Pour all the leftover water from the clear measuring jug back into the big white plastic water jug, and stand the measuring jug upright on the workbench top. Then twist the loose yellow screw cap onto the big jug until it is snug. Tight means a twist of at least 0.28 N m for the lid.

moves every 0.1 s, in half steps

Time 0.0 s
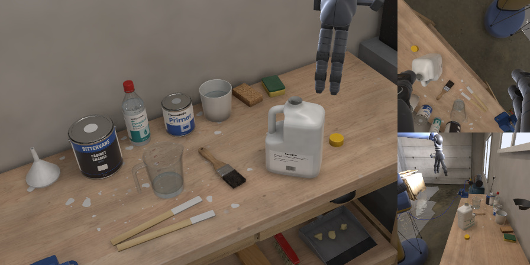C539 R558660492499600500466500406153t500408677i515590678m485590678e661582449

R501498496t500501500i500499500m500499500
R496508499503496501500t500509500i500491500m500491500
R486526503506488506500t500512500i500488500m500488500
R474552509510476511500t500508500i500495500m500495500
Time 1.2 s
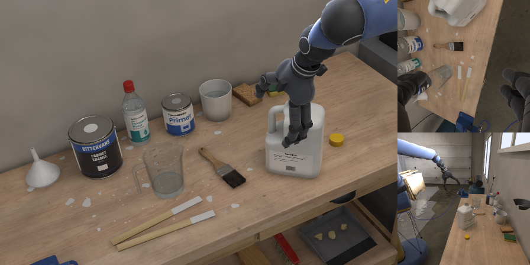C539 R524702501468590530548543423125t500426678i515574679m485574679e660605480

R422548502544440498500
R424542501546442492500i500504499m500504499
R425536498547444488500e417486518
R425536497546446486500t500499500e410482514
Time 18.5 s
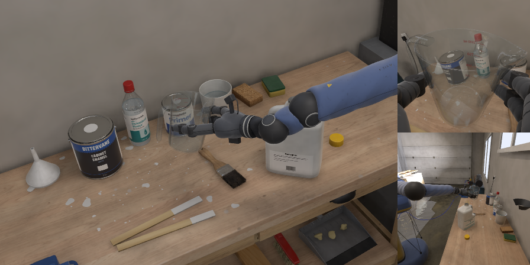C539 R471729536419526553559530575107t500435677i515565678m485564678e647672519

R480524496504502494500
R489518498504502494500
R493510498e508656499
R492506494502502499500e502668493
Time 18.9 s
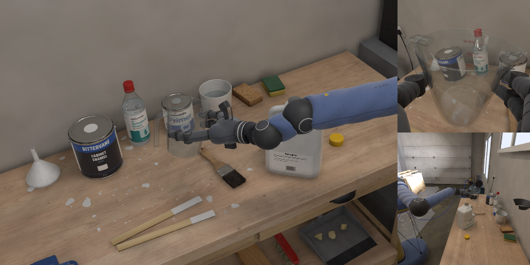C539 R469733537421527555561526575107t500435677i515565678m485564678e647700521

R490508495502502499500e492646488
R488506496
R490508495501502497500
R492508494503502497500
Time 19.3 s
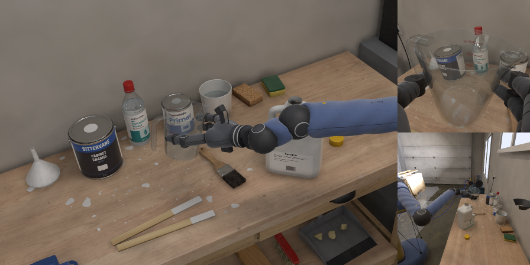C539 R466736536422528556562523575107t500435677i515565678m485564678e644722520

R492508494
R492508496502500499500
R492506496502502499500
R492506496503502497500
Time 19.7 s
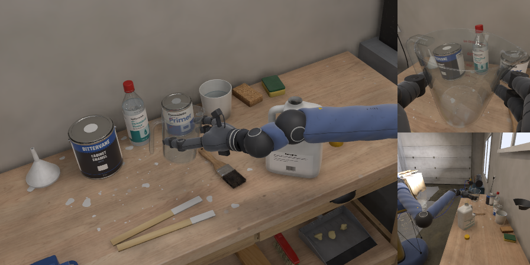C539 R464739536423528557563521574107t500435677i515565678m485564678e641728519

R492508494
R492506496502500499500
R494508496501500497500
R494508496503502497500
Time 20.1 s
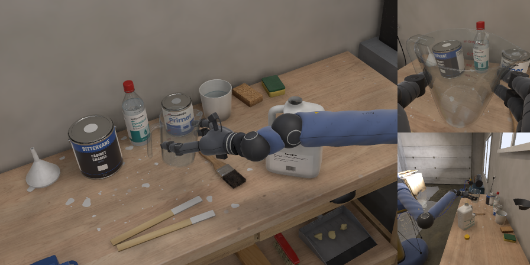C539 R462741536424529558564519575107t500435677i515565678m485564678e639733518

R492506496
R492508496502500499500
R490510495503500497500
R487514494503502497500
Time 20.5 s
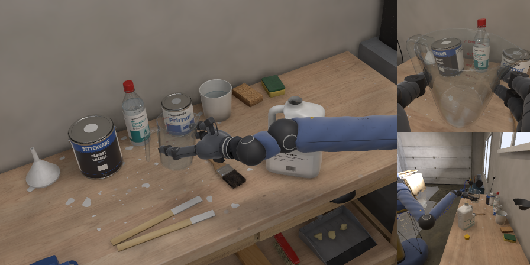C539 R460744536425529559565516574107t500435677i515565678m485564678e636737518

R483518495503502497500e483512500
R483520493505502496500e484486508
R483516495505502496500e481466513
R485518494502502495500e483458517
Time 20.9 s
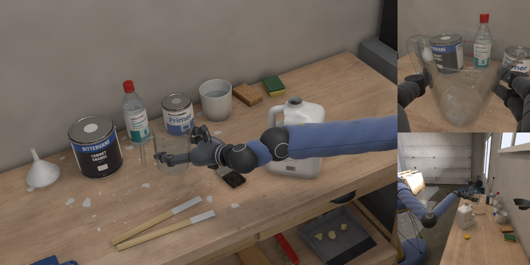C539 R456749535427530561567512573107t500435677i515565678m485564678e631736519

R485518494503502497500e482460515
R485520494505500496500e483464512
R486520496504500494500e481468511
R486520496e475468509
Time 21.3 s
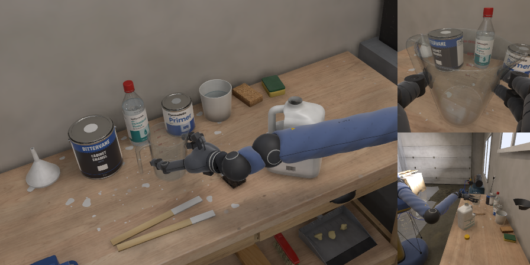C539 R452755535429531563568507573107t500435677i515565678m485564678e626729522

R488522496501502497500e478468510
R490522495503502497500e478468510
R488522496503500497500e477470508
R488522496503500497500e475472507
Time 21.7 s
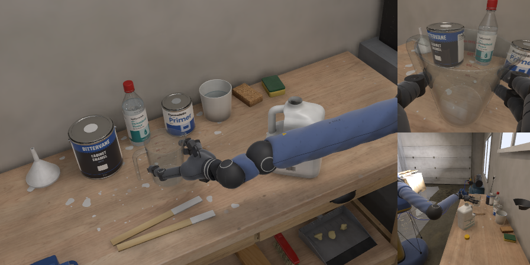C539 R449761535430531564569504572107t500435677i515565678m485564678e621722524

R488522496503500497500e477478506
R489524493501500497500e474480505
R492530494501502497500e475474507
R497536497e474474505
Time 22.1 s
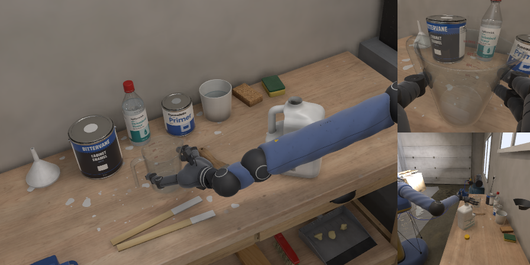C539 R447768534432532566570502572107t500435677i515565678m485564678e615717525

R499532498e482478504
R501522497e488488502
R503512497e496492501
Re498496501
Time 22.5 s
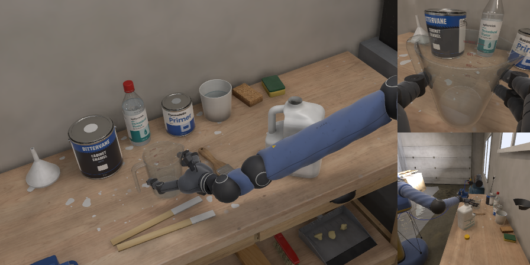C539 R447772534432532566570502572107t500435677i515565678m485564678e612714526

hold
hold
hold
hold
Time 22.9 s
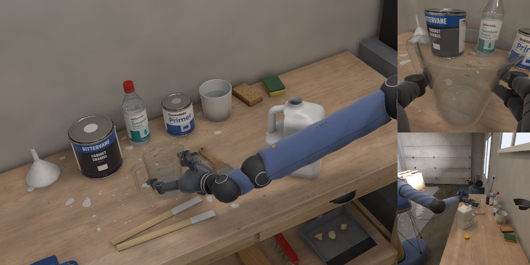C539 R447772534432532566570502572107t500435677i515565678m485564678e611713526

hold
hold
hold
hold
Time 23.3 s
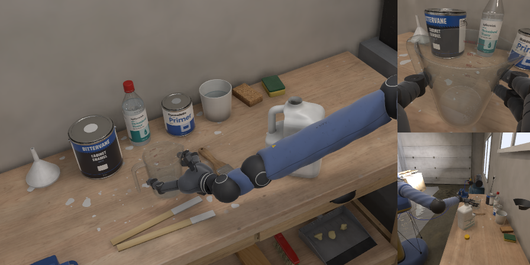C539 R447772534432532566570502572107t500435677i515565678m485564678e611713526

hold
hold
R501496497
hold
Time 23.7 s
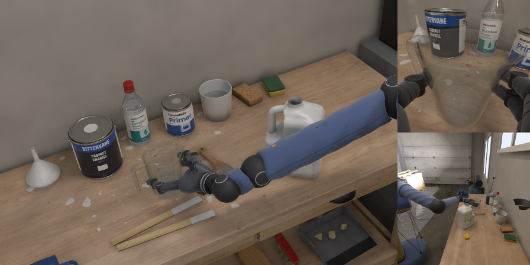C539 R447772535432532566570502572107t500435677i515565678m485564678e611713526

hold
hold
hold
R501496497
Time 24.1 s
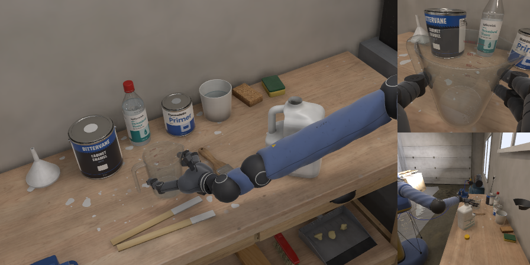C539 R447772535432532566570502572107t500435677i515565678m485564678e611713526

hold
hold
Rt500529499i500478500m500475500
Rt500514501i500490501m500489501
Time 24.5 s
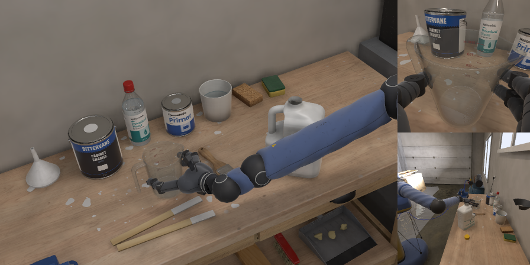C539 R447772535432532566570502572107t500435677i515565678m485564678e611713526

Rt500499500i500501500m500501500
Rt500498500i500502500m500502500
Rt500498500i500503500m500503500
Rt500497500i500504500m500504500
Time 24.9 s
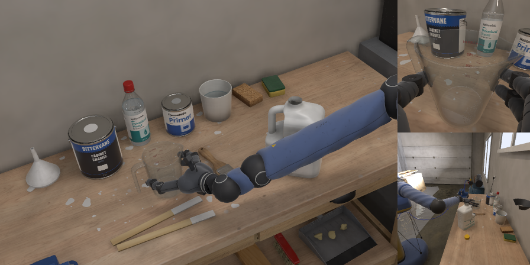C539 R447772535432532566570502572113t500432677i515567679m485566678e611713526

Rt500490500i500510500m500509500
Rt500488500i500511500m500511500
Rt500491500i500507500
Rt500497500
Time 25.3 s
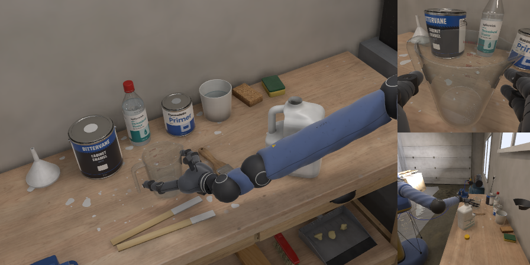C539 R447772535432532566570502572135t500420677i515577679m485577678e611713526

hold
Ri500500499
hold
R512492487
